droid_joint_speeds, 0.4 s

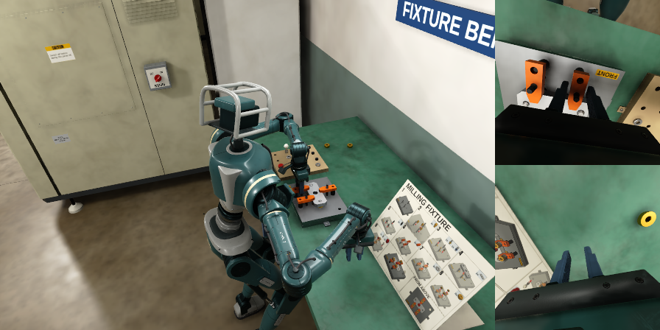R joints 123 107 -118 129 85 -99 -47, 271 -429 66, -1 0 -100, -95 32 1, 27. L joints 86 13 -85 122 89 -96 -82, 280 -10 79, 0 1 -100, 18 98 1, 35. Torso joints 363. Base. Camera -285 -1101 1085, 24 78 -57, 93 -36 -11

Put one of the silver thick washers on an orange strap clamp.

[0.00, 0.00, 0.00, 0.00, 0.00, 0.00, 0.00, 0.76, 0.36, 0.01, 0.31, -0.08, 0.49, -0.16, 0.07, 0.64, 0.000, 0.000, 0.000, 0.000]
